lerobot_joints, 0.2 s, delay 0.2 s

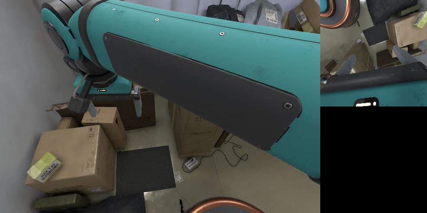R joints -47 -5 101 0 83 50, 438 399 991, 0 -1 -100, 5 100 -1, 110. Camera 181 295 1335, 61 -3 -79, -6 -100 -1
{"j1.pos": -46.8, "j2.pos": -4.5, "j3.pos": 101.3, "j4.pos": -0.3, "j5.pos": 83.4, "j6.pos": 49.9, "grip.pos": 100}

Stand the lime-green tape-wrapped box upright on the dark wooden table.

{"j1.pos": -52.6, "j2.pos": 3.5, "j3.pos": 97.5, "j4.pos": 0.1, "j5.pos": 78.9, "j6.pos": 61.3, "grip.pos": 100}
